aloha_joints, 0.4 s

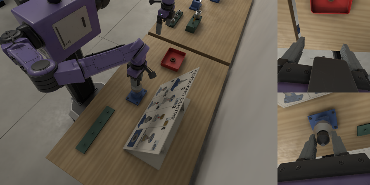R joints 102 13 82 81 -45 -105 -84, 515 10 142, 0 0 -100, 6 -100 0, 39. L joints 170 11 -16 113 7 -63 5, 429 377 198, 0 0 -100, 0 -100 0, 94. Torso joints 752. Base. Camera 790 -373 809, -29 43 -85, 80 60 3
[2.962, 0.199, -0.282, 1.980, 0.128, -1.096, 0.084, 1.00, 1.772, 0.233, 1.438, 1.406, -0.779, -1.840, -1.470, 0.42, 0.752, 0.000, 0.000, 0.000]

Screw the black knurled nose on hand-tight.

[2.958, 0.199, -0.280, 1.979, 0.128, -1.095, 0.084, 1.00, 1.767, 0.233, 1.440, 1.404, -0.784, -1.839, -1.496, 0.00, 0.753, 0.000, 0.000, 0.000]
